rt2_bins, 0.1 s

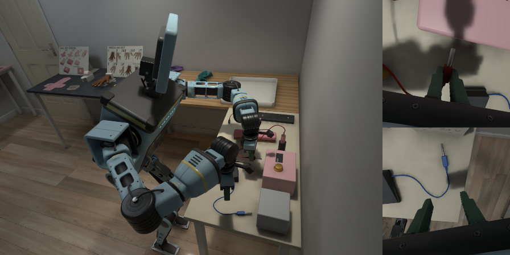R 494 -218 942, 0 0 -100, 33 -94 0, 50. L 549 65 867, 7 0 -100, 1 -100 0, 13. Base. Camera 643 -763 1649, -35 74 -58, 93 35 -11

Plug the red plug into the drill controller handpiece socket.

0 128 128 128 128 128 128 139 128 129 126 128 128 128 255 128 128 128
